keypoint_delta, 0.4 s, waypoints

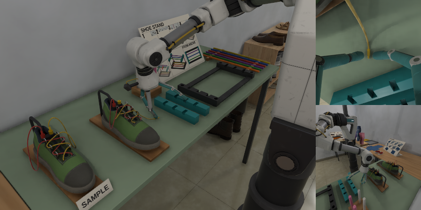R -2 591 851, 20 98 10, 14 -13 98, 97, tips 0 -16 200, 13 8 200, -116 67 180. Camera 1419, 0 54 84, 100 -1 0

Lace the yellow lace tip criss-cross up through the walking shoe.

R499511500501501501502500501t500500500i500500500m499500501
